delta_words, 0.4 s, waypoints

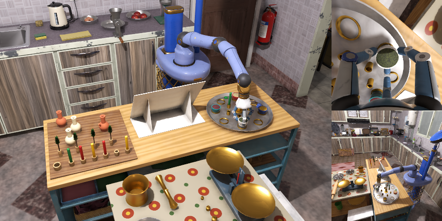R 454 1123 1440, 9 99 -14, -91 3 -41, 52, tips 0 -32 146, 30 18 147, -29 18 146. Base. Camera 1176, 0 59 81, 100 0 0

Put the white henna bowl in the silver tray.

R down 1 tipaway 0 close 15t500510497i486493496m515492494
